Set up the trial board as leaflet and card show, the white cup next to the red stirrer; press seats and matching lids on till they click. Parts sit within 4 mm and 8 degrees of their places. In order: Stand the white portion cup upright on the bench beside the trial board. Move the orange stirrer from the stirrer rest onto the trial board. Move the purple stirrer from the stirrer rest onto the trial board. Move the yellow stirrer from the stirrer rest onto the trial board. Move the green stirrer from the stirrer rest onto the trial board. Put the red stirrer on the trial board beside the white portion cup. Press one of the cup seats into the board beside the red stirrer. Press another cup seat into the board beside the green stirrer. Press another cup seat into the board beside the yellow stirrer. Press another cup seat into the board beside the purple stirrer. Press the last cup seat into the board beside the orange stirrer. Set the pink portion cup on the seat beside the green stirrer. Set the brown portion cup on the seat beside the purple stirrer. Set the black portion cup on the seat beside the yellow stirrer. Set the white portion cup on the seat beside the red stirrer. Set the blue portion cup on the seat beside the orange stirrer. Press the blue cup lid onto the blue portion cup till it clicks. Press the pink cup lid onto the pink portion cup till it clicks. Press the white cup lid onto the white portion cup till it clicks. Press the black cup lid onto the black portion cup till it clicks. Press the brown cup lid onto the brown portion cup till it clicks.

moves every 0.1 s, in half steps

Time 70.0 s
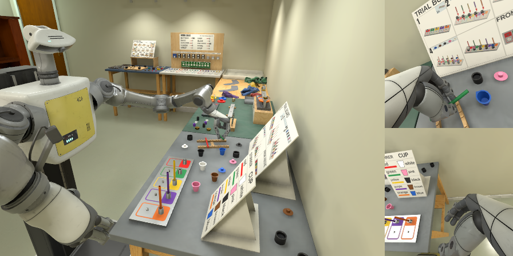C522 R445581339490572569576550459048t513519634i525582636m507582635r490543571e343529307 L537617513502599486400501492004t517460634i526440635m506439635r489456566e450595575

L450456450460496498500
L450462450458496498500
L450466448458496496500
L448472446458496496500
L447478442460496496500e469558485
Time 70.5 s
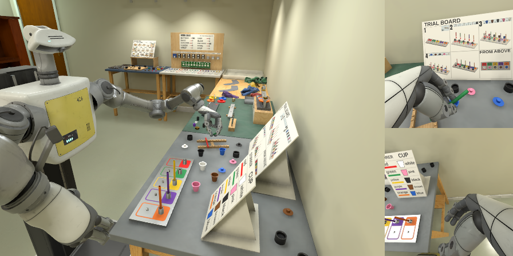C522 R445581339490572569576550459048t513519634i525582636m507582635r490543571e343529307 L525608498507588453401501487004t517460634i526440635m506439635r489456566e443604576

L445484440458496496500t500496498r500499499e467566477
L443492438458498496500t500496498e461572474
L443500440460498496500t500496499e453574470
L441506439460496494500t500495499e444580462
L441512439460496494500t500495499e436584457
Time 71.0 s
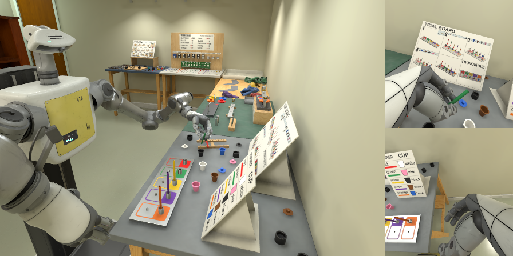C522 R445581339490572569576550459048t513519634i525582636m507582635r490543571e343529307 L511605481513566426401501484004t517460634i526440635m506440635r489455565e432622569

L441512439458496494500t500495499e430584449
L443510438460496494500t499496499e425580443
L441510439460496492500t499495499e417578438
L441514437460498492500t499495499e409574430
L443514434460496492500t499495499
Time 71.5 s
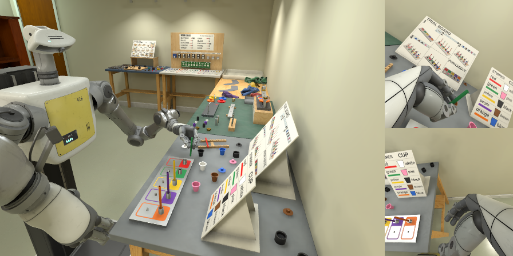C522 R445581339490572569576550459048t513519634i525582636m507582635r490543571e343529307 L497607464519535408402500480004t517460635i526440635m506440635r489455565e412643555

L445514434460496492500t499495498
L449514442464496494500t499495498
L458514456472498495500t499495498
L475508477484500497500t499495499
L490502494494500498500t499495499
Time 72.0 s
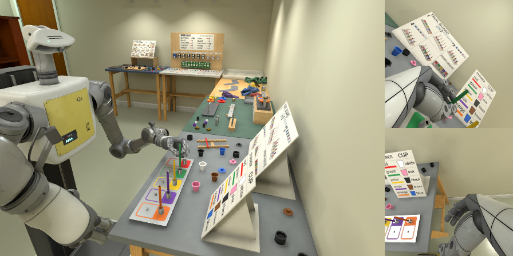C522 R445581339490572569576550459048t513519634i525582636m507582635r490543571e343529307 L486609451522508403403500477004t517460634i526440635m506440635r489455565e392652540

L498500502t499495499
Lt499495498
Lt499495498
Lt499495498
L498498504t499495499
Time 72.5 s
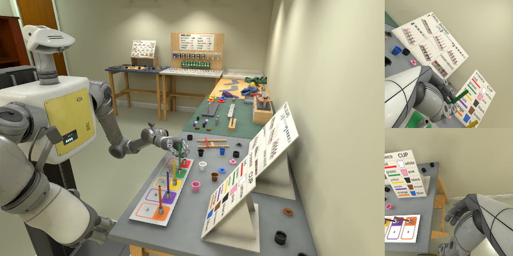C522 R445581339490572569576550459048t513519634i525582636m507582635r490543571e343529307 L486609451522508403403500477004t517460634i526440635m506440635r489455565e392652540

Lt499495499
Lt499495499
Lt499495499
Lt499495498
Lt499495498
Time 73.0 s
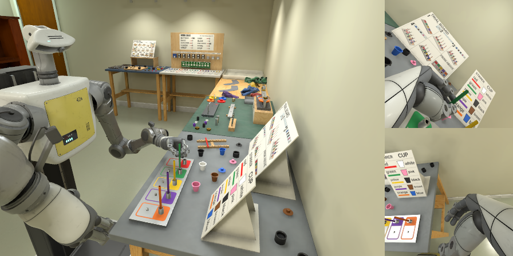C522 R445581339490572569576550459048t513519634i525582636m507582635r490543571e343529307 L486609451522508403403500478004t517460635i526440635m506440635r489455565e392652540

L498502502t499495498
L498508504504500502500t499495499
L498510504t499495499
Lt499495499
L498502502502500500500t499495499
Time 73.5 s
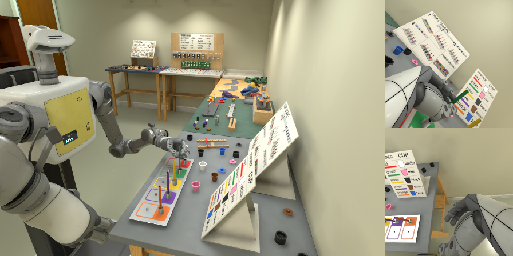C522 R445581339490572569576550459048t513519634i525582636m507582635r490543571e343529307 L486611451522510403403499477004t517460634i526440635m506440635r489455565e392652541

Lt499495499
Lt499495498
L500500502t499495498
L502508502t499495498
L500510502t499495499
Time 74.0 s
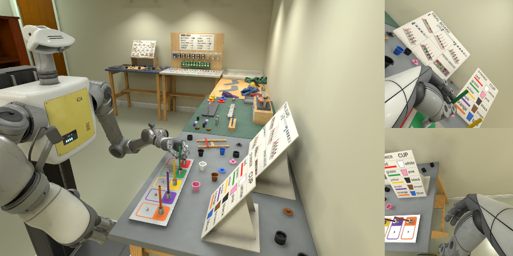C522 R445581339490572569576550459048t513519634i525582636m507582635r490543571e343529307 L486611451522511403403500477004t517460634i526440635m506440635r489455565e392652541

L500506502502500500500t499495499
Lt499495499
Lt499495498
Lt499495498
L498502502t499495498
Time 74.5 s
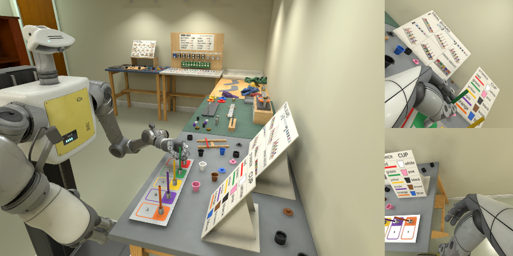C522 R445581339490572569576550459048t513519634i525582636m507582635r490543571e343529307 L486613451522512403403500477004t517460634i526440635m506440635r489455565e392652542

L498508502498500500500t499495499
L498514500t499495499
L496518500t499495499
L496516500t499495499
L498510502t499495498
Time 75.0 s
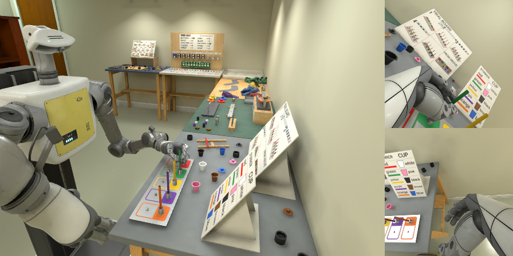C522 R445581339490572569576550459048t513519634i525582636m507582635r490543571e343529307 L486616451522511403403500477004t517460635i526440635m506439635r489455565e390652543

L500504502t499495498
Lt499495498
Lt499495499
Lt499495499
Lt499495499
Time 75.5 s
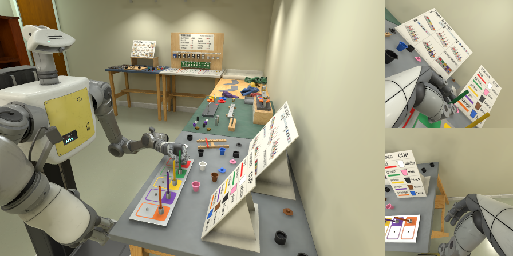C522 R445581339490572569576550459048t513519634i525582636m507582635r490543571e343529307 L486617451522511403403500477004t517460634i526440635m506439635r489455565e390652543

Lt499498499i500501500m500501500
L498502502t500500499i500501500m500501500
Lt500501500i500499500m500499500
L498498502
Lt500501500i500498500m500498500
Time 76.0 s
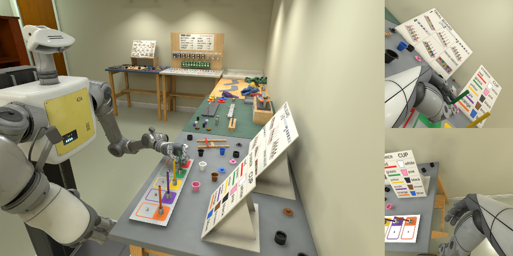C522 R445581339490572569576550459048t513519634i525582636m507582635r490543571e343529307 L486617451522511403403500477006t517462634i526439636m506438635r489455565e390652543

L498494502t500501500i500498500m500498500
L497492512t499504500i500495500m500495500
L493486528i500495500r500501503
L492472538r500501504
L490450536r500501504
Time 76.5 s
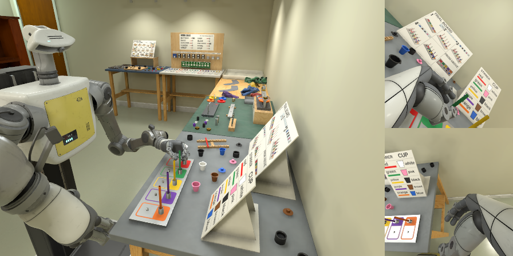C522 R445581339490572569576550459048t513519634i525582636m507582635r490543571e343529307 L485614455522511403403500477016t516465634i526434636m506433635r489456568e389650547

L489446531r500500503e512498507
L491464526e506498510
L495484520e501496512
L496494510r500500501
hold
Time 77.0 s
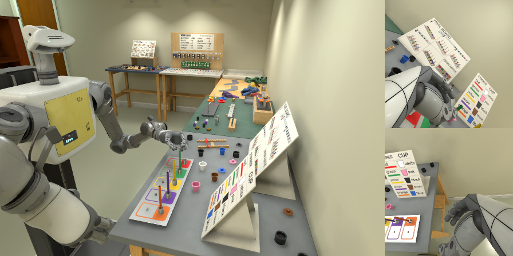C522 R445581339490572569576550459048t513519634i525582636m507582635r490543571e343529307 L484607460522511403403500477016t516466634i526433636m506433636r489456571e390649549

L498498502
hold
Lt500501500i500498500m500501499
Lt498510502i499487503m500508494
Lt496526502i498470503m499520474
Lt494537499i495463499m500519458
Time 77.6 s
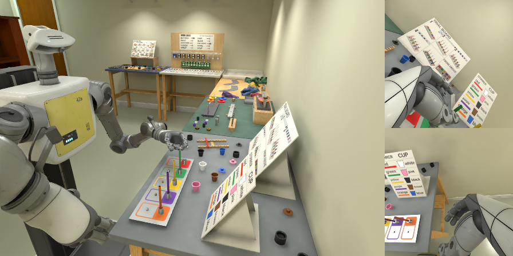C522 R445581339490572569576550459048t513519634i525582636m507582635r490543571e343529307 L484607460522511403403500477036t513483637i524411639m505450617r489456571e390649549

Lt495534497i492470496m500510459
Li493483496m501499473
Lm501498488
Lm501499495
hold
Lt501494501i500504501
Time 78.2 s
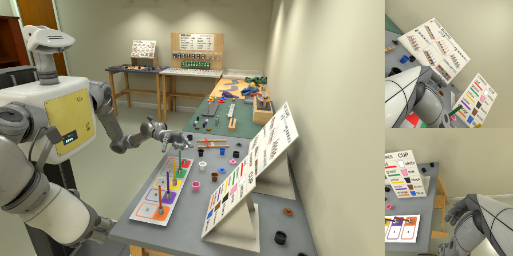C522 R445581339490572569576550459048t513519634i525582636m507582635r490543571e343529307 L484607460522511403403500477073t509510633i517389635m507453581r489456571e390649549

Lt502491501i500507501
Lt502489501i500509500
Lt502489500i500506499
Lt502490498
Lt502490495i499504499
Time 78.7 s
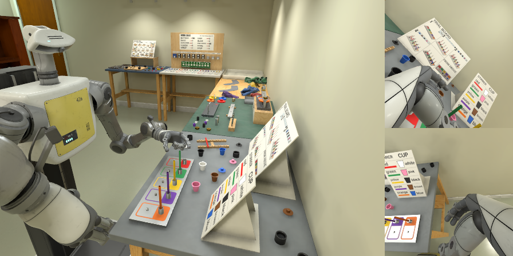C522 R445581339490572569576550459048t513519634i525582636m507582635r490543571e343529307 L484607460522511403403500477050t511494634i517402636m507453580r489456571e390649549

Lt502490492i499507496
Lt503490490i500510493
Lt502490493i500510490
Lt502491496i501509491
Li501509495
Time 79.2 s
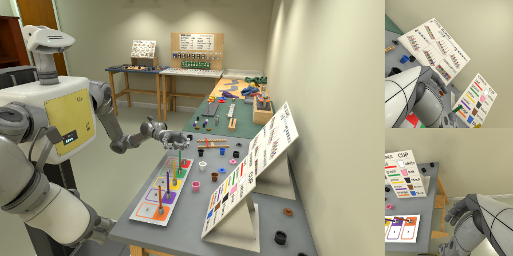C522 R445581339490572569576550459048t513519634i525582636m507582635r490543571e343529307 L484607460522511403403500477027t515478622i516417625m507453580r489456571e390649549

Li501510499
Lt500498500i501510500
Lt500498500i500505500
Lt501496500i501505500
Li500504500
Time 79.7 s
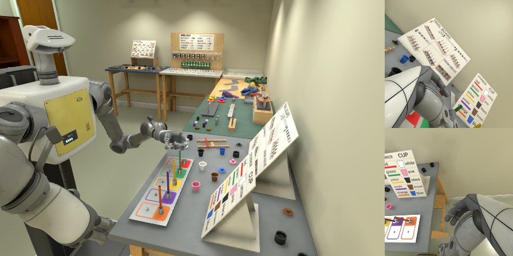C522 R445581339490572569576550459048t513519634i525582636m507582635r490543571e343529307 L484607460522511403403500477016t516473622i518428624m507453580r489456571e390649549

Lt501496500
Lt501496500i500502500
Lt501496500
Lt500498500i501503499m500500499r500500499
Li500501500m499500500r500501500
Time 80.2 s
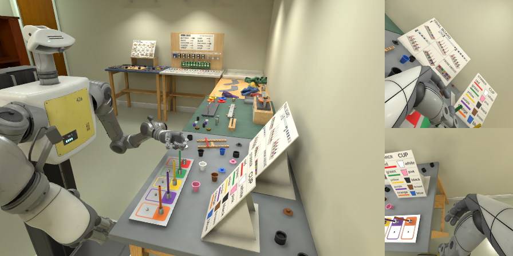C522 R445581339490572569576550459048t513519634i525582636m507582635r490543571e343529307 L484607460522511403403500477008t517467622i518432624m507453580r489456571e390649549

Lt500499500i500499500r500501500
Li499499500r500500501
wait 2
L511498522512502501500
L524496543524504503500
L535492557532504507500
